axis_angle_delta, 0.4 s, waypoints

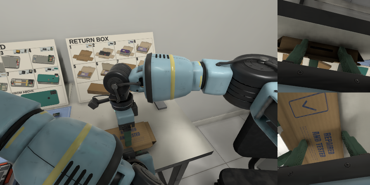R 519 -50 40, -11 0 -99, 99 4 -11, 78. L 446 -38 18, 71 3 -70, -2 100 1, 68. Base. Camera 224 -22 439, 77 -20 -61, -25 -97 0

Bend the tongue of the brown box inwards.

right position: 0.0 0.1 -0.4; rotation: -0.33 -0.74 0.59 0.3; gripper: 7.7
left position: -2.9 -0.1 0.7; rotation: -0.05 1.00 0.05 10.5; gripper: 1.9
base: 0.0 0.0 0.0
